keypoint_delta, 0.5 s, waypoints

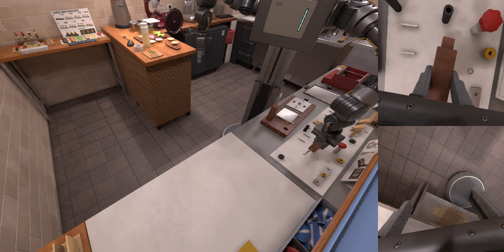R 78 395 1006, 0 100 0, 23 0 97, 110. L 681 646 509, 26 96 15, 50 0 -87, 32. Base. Camera 1580, 0 71 70, 100 0 0

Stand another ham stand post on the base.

R501500501499499499498500499 L519475561374507488422507439 B500500501
